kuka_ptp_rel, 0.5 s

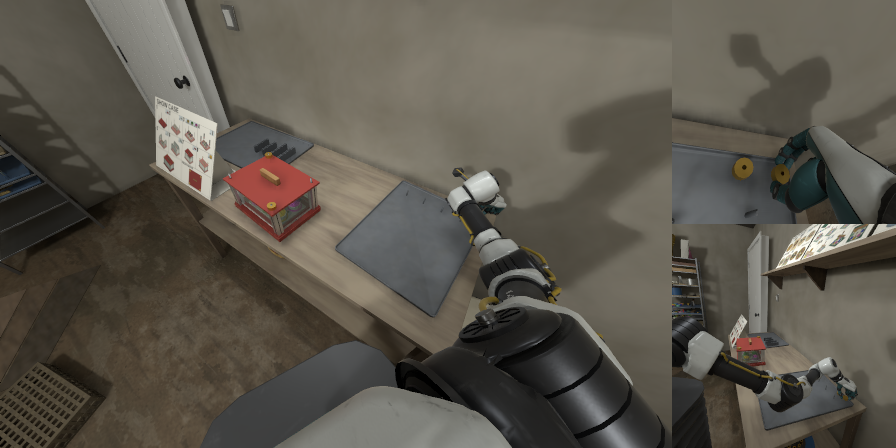R joints 16 53 55 9 -67 76, 348 -774 40, 0 -11 -99, -3 -99 11, 22, tips 15 27 124, 24 62 125, 7 64 125, -10 41 59, -21 40 54. Torso joints 359. Base. Camera 76 -43 637, 58 -30 -76, -45 -89 1

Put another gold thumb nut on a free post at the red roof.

PTP_REL {A1 -1.93, A2 3.44, A3 5.28, A4 3.62, A5 -4.18, A6 0.44}
GRIP(7.2)
SET_thumb({thumb_x -0.7, thumb_y -1.8, thumb_z 0.3})
SET_index({index_x 0.5, index_y 0.0, index_z 1.1})
SET_middle({middle_x 0.1, middle_y 1.0, middle_z 0.0})
SET_ring({ring_x -1.0, ring_y 0.2, ring_z 0.7})
SET_little({little_x -0.2, little_y 0.0, little_z 1.4})
